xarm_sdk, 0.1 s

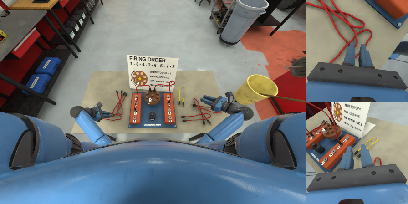R 432 -348 221, 66 61 -44, 68 -73 0, 23. L 368 352 65, 23 -45 -86, -89 -46 0, 16. Base. Head 0 63. Camera 93 0 832, 45 0 -89, 0 -100 0
right.set_servo_cartesian([432.1, -348.4, 220.6, -179.9, -63.6, 42.9])
right.set_gripper_position(206)
left.set_servo_cartesian([368.2, 351.9, 65.2, 179.9, -30.2, -62.7])
left.set_gripper_position(143)
base.move(0.0, 0.0, 0.0)
head.move(0.0, 63.0)

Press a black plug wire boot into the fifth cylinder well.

right.set_servo_cartesian([432.1, -348.3, 220.6, -179.9, -63.6, 42.9])
left.set_servo_cartesian([369.0, 351.8, 65.8, 180.2, -29.9, -63.2])
